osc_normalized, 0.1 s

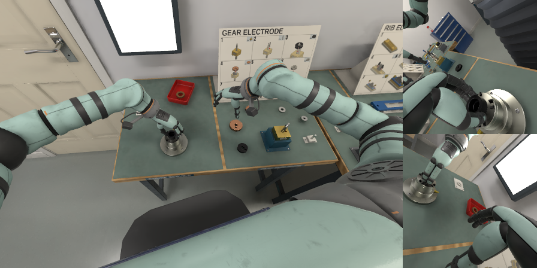R 415 -224 973, 0 0 -100, 82 57 0, 76, tips 13 -5 105, 20 84 105, 5 84 106. L 415 -17 902, -1 -1 -100, 45 89 -2, 28, tips 15 -19 104, 20 -60 105, 6 -59 105. Base. Head -17 56. Camera 90 -22 1426, 48 -16 -86, -30 -96 2

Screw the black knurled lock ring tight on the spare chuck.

[0.000, 0.000, 0.000, 0.000, 0.000, 0.000, -0.91, 0.000, 0.000, 0.000, 0.000, 0.000, 0.000, 0.000, 0.000, 0.000, 0.000, 0.000, 0.000, 0.003, 0.003, -0.339, 0.66, 0.000, 0.000, 0.000, 0.000, 0.000, 0.000, 0.000, 0.000, 0.000, 0.000, 0.000, 0.000, 0.000, 0.000]
